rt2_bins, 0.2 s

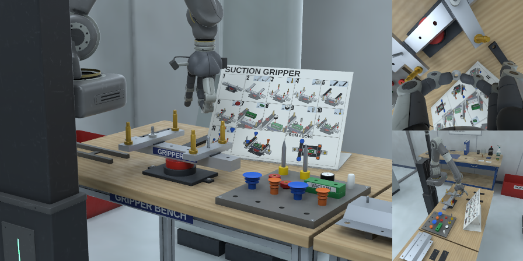R 431 -148 166, 2 2 -100, 71 71 3, 15, tips 0 -23 158, 30 107 171, 0 15 160, -30 100 174. Base. Camera -1139 -1152 555, 81 53 -24, 55 -84 -1

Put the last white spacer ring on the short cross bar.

0 95 101 130 128 128 128 255 128 128 128 128 128 128 128 128 128 128 128 128 128 128 128
